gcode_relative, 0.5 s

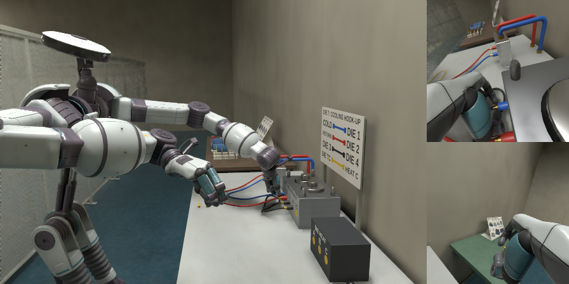R 556 -519 312, 51 -25 -83, 31 -84 44, 9, tips 24 38 134, 26 79 136, 9 54 93. L 852 248 42, 28 -8 -96, 20 -97 14, 7, tips 24 -39 133, 26 -79 135, 9 -54 91. Base. Camera 544 -1280 619, 0 98 -19, 100 -1 -3

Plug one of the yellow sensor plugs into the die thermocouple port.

T2 G91 G1 X-20.0 Y0.3 Z23.6 A0.5 B0.3 C-0.6 S9.1
T2 M100 (index) -0.1 3.2 -0.1
T2 M100 (middle) 0.0 0.5 3.4
